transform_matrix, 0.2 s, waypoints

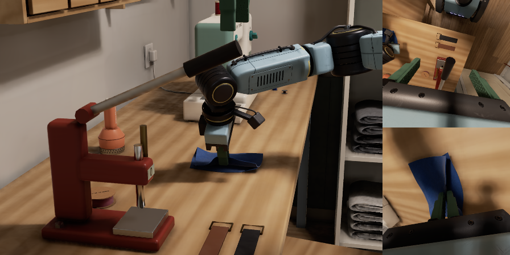R 500 -427 26, 1 -43 -90, -1 90 -43, 6. L 414 -80 369, 0 0 -100, 0 100 0, 110. Camera 267 753 448, 24 -93 -28, -97 -25 -2
right matrix: -1.000 -0.013 0.007 0.500 -0.015 0.903 -0.429 -0.427 -0.001 -0.429 -0.903 0.026; gripper: 0.006
left matrix: -1.000 0.000 0.000 0.414 0.000 1.000 0.000 -0.080 0.000 0.000 -1.000 0.369; gripper: 0.110

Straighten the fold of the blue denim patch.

right matrix: -1.000 -0.013 0.008 0.500 -0.015 0.903 -0.429 -0.420 -0.001 -0.429 -0.903 0.030; gripper: 0.022
